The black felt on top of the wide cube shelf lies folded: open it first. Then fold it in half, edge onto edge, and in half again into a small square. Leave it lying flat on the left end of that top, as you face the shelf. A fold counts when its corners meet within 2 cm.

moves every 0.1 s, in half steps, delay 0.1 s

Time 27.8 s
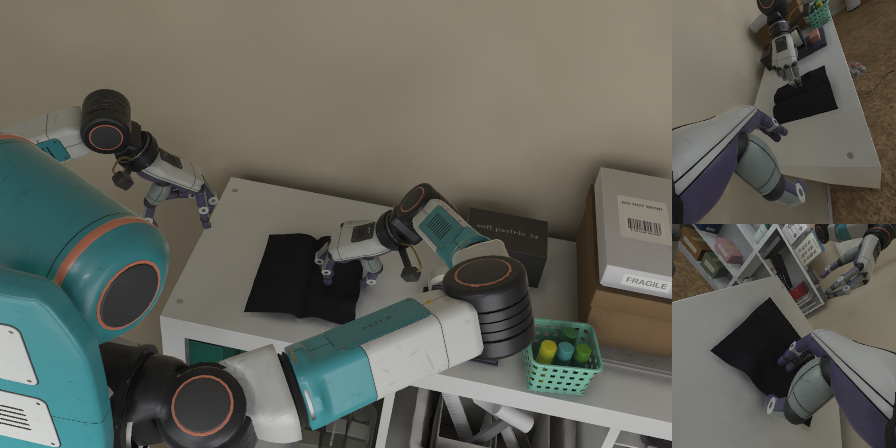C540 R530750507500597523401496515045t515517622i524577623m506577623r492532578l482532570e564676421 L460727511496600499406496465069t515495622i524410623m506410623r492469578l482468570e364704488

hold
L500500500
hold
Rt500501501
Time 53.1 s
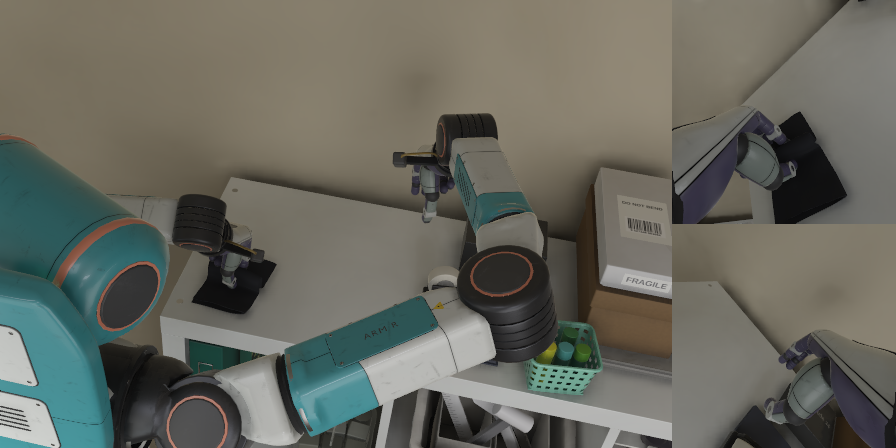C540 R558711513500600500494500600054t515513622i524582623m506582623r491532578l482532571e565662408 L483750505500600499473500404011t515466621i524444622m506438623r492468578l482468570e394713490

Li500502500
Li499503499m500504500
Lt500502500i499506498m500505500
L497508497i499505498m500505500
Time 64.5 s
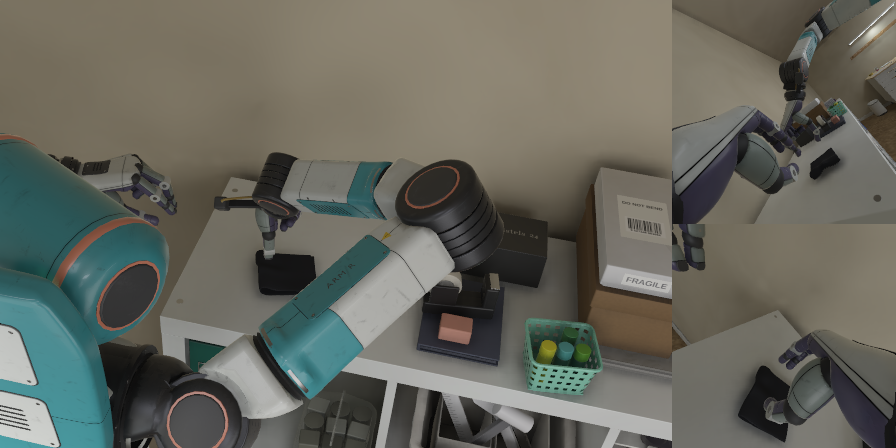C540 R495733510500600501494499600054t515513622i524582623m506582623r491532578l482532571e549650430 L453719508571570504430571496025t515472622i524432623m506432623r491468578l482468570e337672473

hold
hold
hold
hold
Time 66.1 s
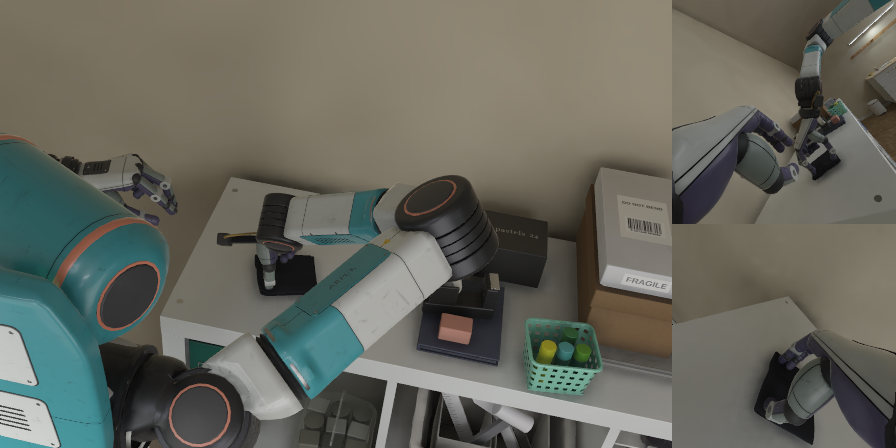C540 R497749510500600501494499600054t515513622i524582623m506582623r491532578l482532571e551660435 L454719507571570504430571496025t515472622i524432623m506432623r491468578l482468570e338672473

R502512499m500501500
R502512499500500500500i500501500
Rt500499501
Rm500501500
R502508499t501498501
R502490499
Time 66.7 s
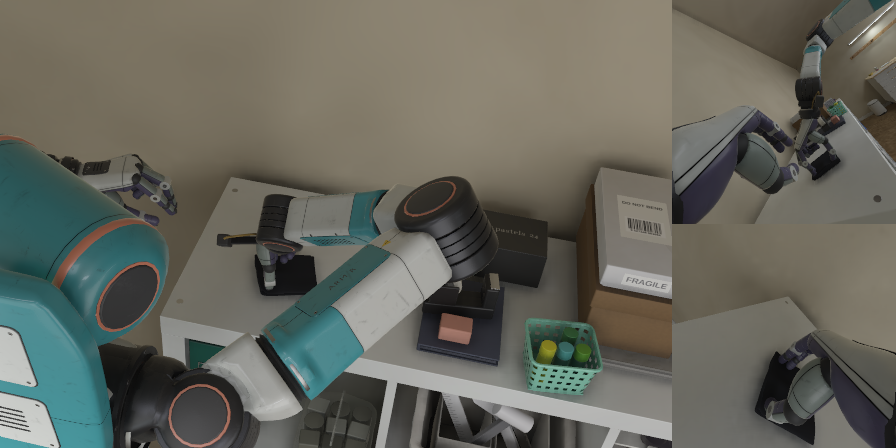C540 R497749510500600501494499600054t515513622i524582623m506582623r491532578l482532571e551660435 L454719507571570504430571496025t515472622i524432623m506432623r491468578l482468570e338672473

R502468496i500501499
R506440492
R513420484t500500499e511462454
R520416473i500500501
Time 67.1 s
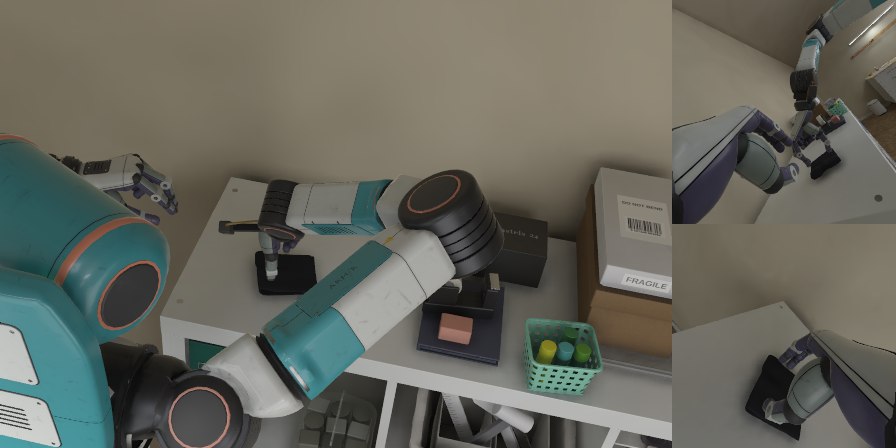C540 R498740509500600501494499600056t515512623i524583622m506583623r491532578l482532571e551655432 L454719508571570504430571496025t515472622i524432623m506432623r491468578l482468570e338672473

R527420467t500501500
R530424464i500499500
R529426466
R523438471
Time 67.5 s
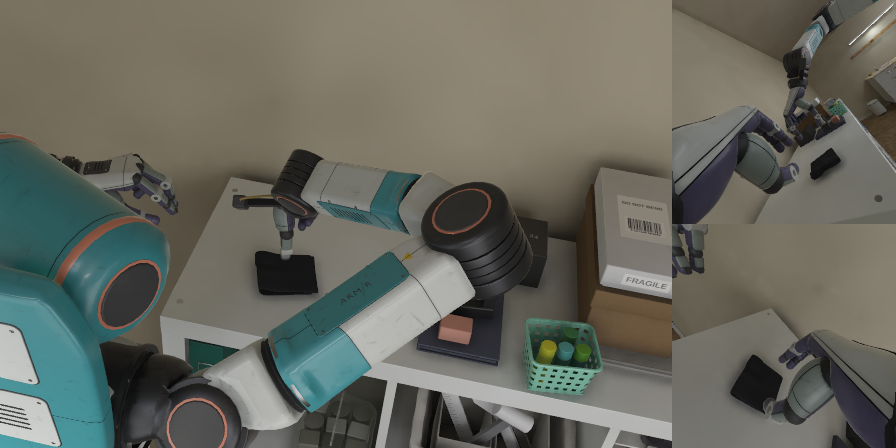C540 R504723502500600502494498600055t515512622i524582623m506583623r491532578l482532571e555649418 L454720508571570504430571496025t515472622i524432623m506432623r491468578l482468570e338672473

R516452476
R509474490 L500500500
R504492499 L501500502
hold
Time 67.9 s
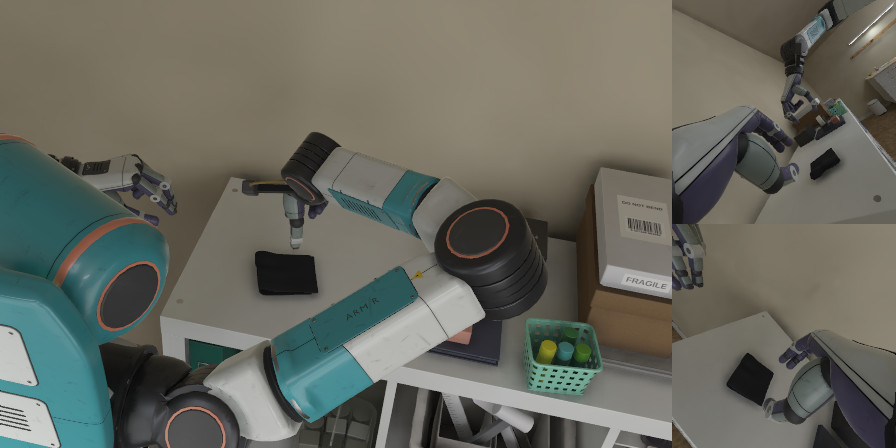C540 R507715498500600502494498600055t515512622i524582623m506583623r491532578l482532571e557647409 L454719507571570504430571496025t515472622i524432623m506432623r491468578l482468570e338672472

R500500497
hold
hold
R498500501
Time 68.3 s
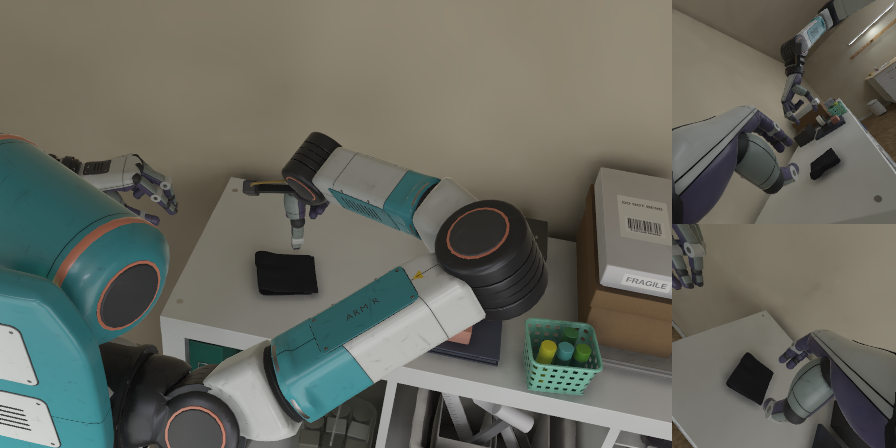C540 R507715498500600501494499600055t515512622i524582623m506583623r491532578l482532571e557647408 L454719507571570504430571497025t515472622i524432623m506432623r491468578l482468570e338672473

hold
hold
hold
hold
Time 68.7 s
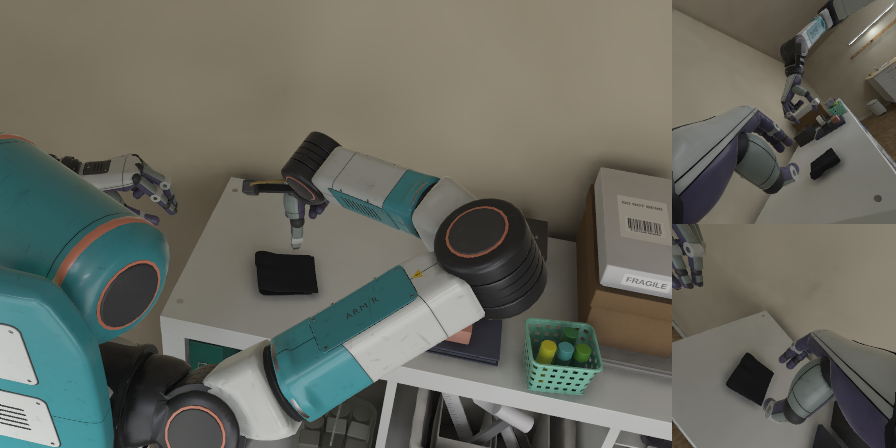C540 R507715498500600501494499600055t515512622i524582623m506583623r491532578l482532571e557647409 L454719507571570504430571496025t515472622i524432623m506432623r491468578l482468570e338672473

hold
hold
hold
hold
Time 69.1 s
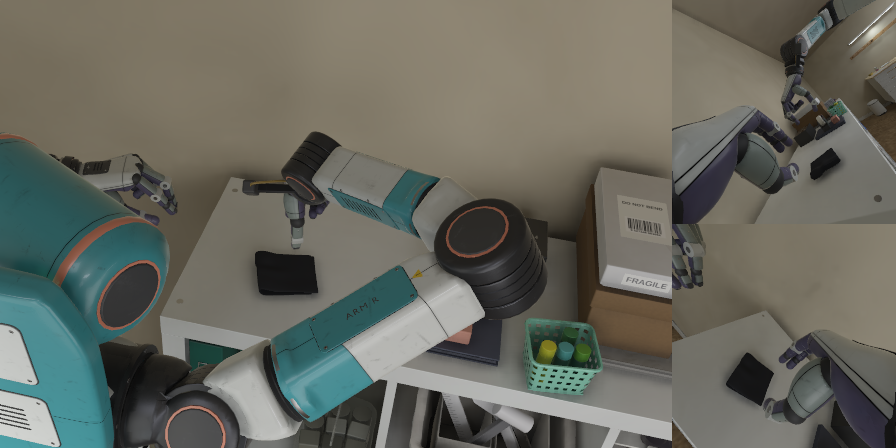C540 R507715498500600501494499600055t515512622i524582623m506583623r491532578l482532571e557647409 L454719507571570504430571496025t515472622i524432623m506432623r491468578l482468570e338672473

hold
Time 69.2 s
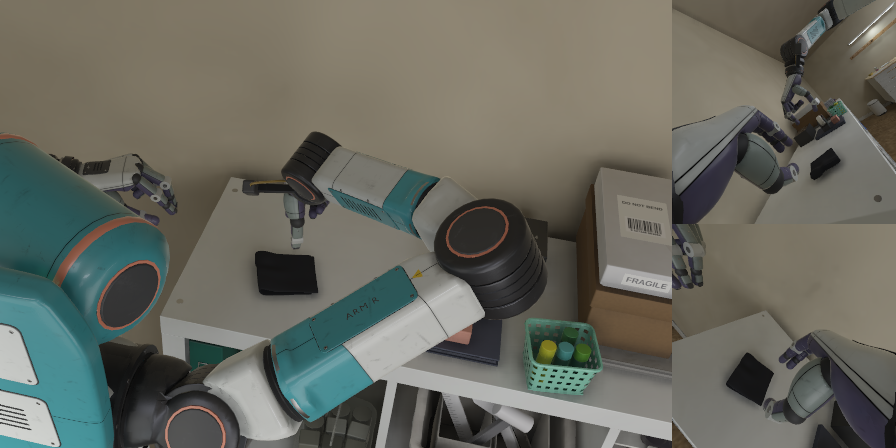C540 R507715498500600501494499600055t515512622i524582623m506583623r491532578l482532571e557647409 L454719507571570504430571496025t515472622i524432623m506432623r491468578l482468570e338672473

hold
hold
hold
hold
hold
hold
R499498496 L499498496
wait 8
L500498500
hold
R500498500
done
